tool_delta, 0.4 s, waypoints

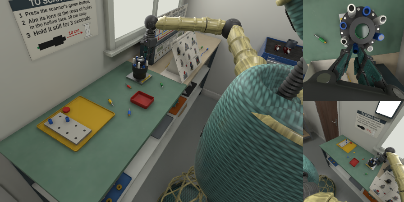R 37 588 1117, 0 100 0, -57 0 82, 15. Camera 743, 7 66 75, 99 -10 0

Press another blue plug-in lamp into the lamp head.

R500500514501500500485
